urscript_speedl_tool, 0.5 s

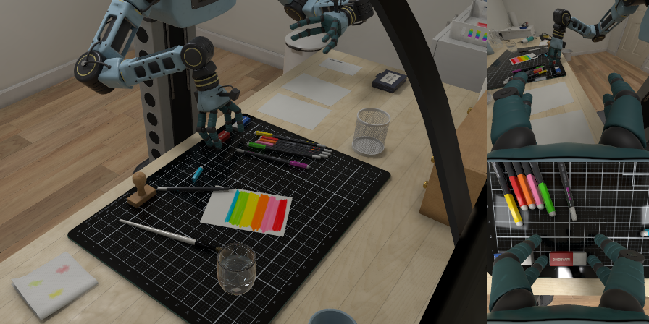R -42 716 1046, 28 94 -20, -59 0 -81, 76, tips 19 -46 131, 19 46 131, -19 40 131, -19 -41 131. L 201 587 1364, -77 20 -61, -61 4 79, 112, tips 19 66 131, 19 -66 131, -19 -66 131, -19 66 131. Camera 746, 1 61 79, 100 -1 0

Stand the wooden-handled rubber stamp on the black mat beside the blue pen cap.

speedl(in_tool([0.021, 0.021, -0.055, -0.01, 0.00, 0.04]), a=5) # right
rq_move(81) # right
set_thumb([0.000, 0.000, 0.000]) # right
set_index([0.000, 0.000, 0.000]) # right
set_middle([0.000, 0.006, 0.000]) # right
set_ring([0.000, -0.006, 0.000]) # right
speedl(in_tool([0.000, 0.000, 0.000, 0.00, 0.00, 0.00]), a=5) # left
rq_move(0) # left
set_thumb([0.000, 0.000, 0.000]) # left
set_index([0.000, 0.000, 0.000]) # left
set_middle([0.000, 0.000, 0.000]) # left
set_ring([0.000, 0.000, 0.000]) # left
